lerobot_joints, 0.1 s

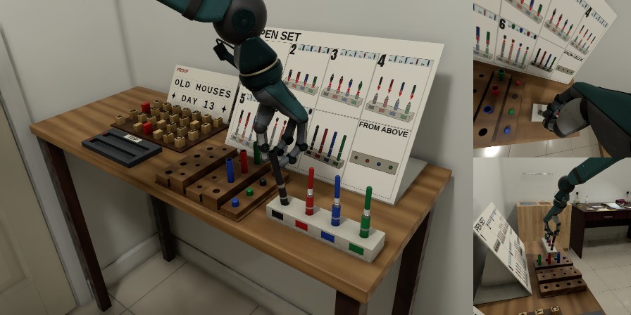R joints 19 40 83 38 -6, 636 -189 927, -32 4 -95, 92 -23 -32, 6, tips 16 40 122, 23 53 124, 7 69 126. Torso joints 605. Camera 322 -692 1257, 39 78 -48, 88 -48 -7
{"j1.pos": 19.2, "j2.pos": 40.1, "j3.pos": 83.0, "j4.pos": 38.4, "j5.pos": -6.1, "grip.pos": 6, "thumb_x.pos": 15.7, "thumb_y.pos": 40.2, "thumb_z.pos": 122.5, "index_x.pos": 22.7, "index_y.pos": 53.4, "index_z.pos": 123.8, "middle_x.pos": 7.3, "middle_y.pos": 68.7, "middle_z.pos": 126.1, "t1.pos": 605.0}

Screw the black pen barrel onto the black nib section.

{"j1.pos": 19.8, "j2.pos": 40.3, "j3.pos": 83.6, "j4.pos": 39.0, "j5.pos": -1.9, "grip.pos": 0, "thumb_x.pos": 15.7, "thumb_y.pos": 37.2, "thumb_z.pos": 122.5, "index_x.pos": 23.7, "index_y.pos": 55.4, "index_z.pos": 124.8, "middle_x.pos": 6.3, "middle_y.pos": 59.7, "middle_z.pos": 124.1, "t1.pos": 604.8}
